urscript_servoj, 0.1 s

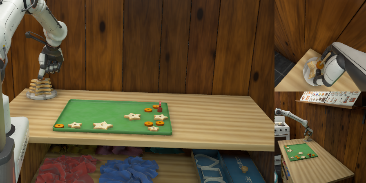R joints 15 55 63 20 43 -38, 847 -93 84, -8 27 -96, 99 -6 -10, 28, tips 24 32 155, 24 100 157, 9 62 98, -14 59 87, -31 57 78. Torso joints 538. Base. Camera -947 -254 573, 94 -17 -29, -17 -99 3
servoj([0.2560, 0.9601, 1.0951, 0.3568, 0.7454, -0.6615])
rq_move(202)
set_thumb([0.024, 0.032, 0.155])
set_index([0.024, 0.100, 0.157])
set_middle([0.009, 0.062, 0.098])
set_ring([-0.014, 0.059, 0.087])
set_little([-0.031, 0.057, 0.078])
set_torso([0.538])
set_base([0.000, 0.000, 0.0000])

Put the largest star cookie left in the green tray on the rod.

rq_move(201)
set_thumb([0.024, 0.031, 0.154])
set_index([0.024, 0.101, 0.157])
set_middle([0.009, 0.061, 0.105])
set_ring([-0.014, 0.059, 0.090])
set_little([-0.031, 0.057, 0.082])
